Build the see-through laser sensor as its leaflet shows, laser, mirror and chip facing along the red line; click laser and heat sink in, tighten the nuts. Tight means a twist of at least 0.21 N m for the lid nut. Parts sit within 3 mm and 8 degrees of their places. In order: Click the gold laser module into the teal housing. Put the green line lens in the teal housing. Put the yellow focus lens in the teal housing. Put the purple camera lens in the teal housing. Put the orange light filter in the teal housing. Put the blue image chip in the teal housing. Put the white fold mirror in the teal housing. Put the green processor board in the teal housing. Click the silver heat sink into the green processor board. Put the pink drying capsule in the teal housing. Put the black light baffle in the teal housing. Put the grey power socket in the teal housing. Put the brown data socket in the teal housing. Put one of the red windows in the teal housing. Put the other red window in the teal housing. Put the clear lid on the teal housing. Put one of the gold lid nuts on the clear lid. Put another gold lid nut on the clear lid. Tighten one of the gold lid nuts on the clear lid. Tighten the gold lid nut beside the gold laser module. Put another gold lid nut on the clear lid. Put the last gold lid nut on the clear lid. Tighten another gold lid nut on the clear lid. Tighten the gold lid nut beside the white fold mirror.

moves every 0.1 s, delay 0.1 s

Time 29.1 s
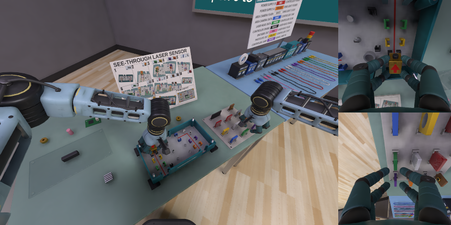C547 R594619342529594517450500586020t519482631i519518631m481518631r481482631e619554269 L483624319482598504415487449019t518519629i519484629m481484629r481518630e423545300 E500547

hold
L499500503501500500500
L499501502504500499500
L498502501507500497500
L497504499510500496500
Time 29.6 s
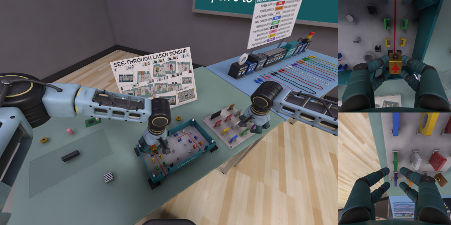C547 R594619342529594517450500586020t519482631i519518631m481518631r481482631e619554269 L484625319482598505415487449019t518519629i519484629m481484629r481519630e423545300 E500547

L497505497511500495500
L497505498508500496500
hold
L499504499502500499500
hold
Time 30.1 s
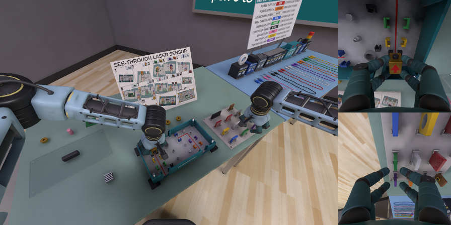C547 R594619342529594517450500586020t519482631i519518631m481518631r481482631e619554269 L483625319488598517414498449019t518519629i519484629m481484629r481519630e419545299 E500547

hold
L499504500m500528486r500468482
L499502500500500499500
L498500501497500498500
L498499501496500497500
L498499501
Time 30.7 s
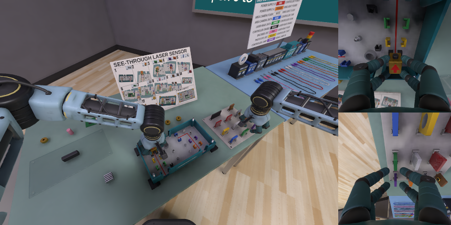C547 R594619342529594517450500586020t519482631i519518631m481518631r481482631e619554269 L483625319489598515414498448019t518519629i519484629m481484629r481518630e418545299 E500547

hold
hold
hold
L499498499503500502500e505494501
L500497498506500502500
L499497496512499500500
